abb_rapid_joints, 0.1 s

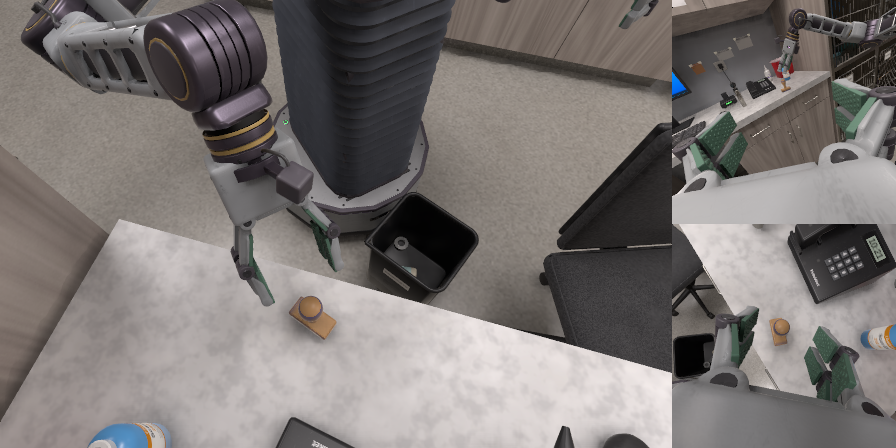R joints 38 66 -16 108 -118 86 24, 629 -448 1027, 57 -1 -82, -2 -100 1, 72. L joints 7 21 7 129 -84 75 -42, 474 118 1070, 26 -96 -7, -96 -26 -3, 112. Torso joints 269. Camera 787 -483 1458, -38 21 -90, 48 88 0
T_ROB_R: MoveAbsJ [37.6,65.7,-16.5,107.8,-118.1,85.9,23.6], vmax, fine, tool0;
T_ROB_R: g_MoveTo 72.0;
T_ROB_L: MoveAbsJ [7.2,20.8,6.8,129.2,-84.0,74.7,-42.0], vmax, fine, tool0;
T_ROB_L: g_MoveTo 112.0;
Set_torso [269.0];

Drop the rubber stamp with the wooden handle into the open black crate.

T_ROB_R: MoveAbsJ [37.6,65.5,-16.7,107.7,-118.4,85.7,23.6], vmax, fine, tool0;
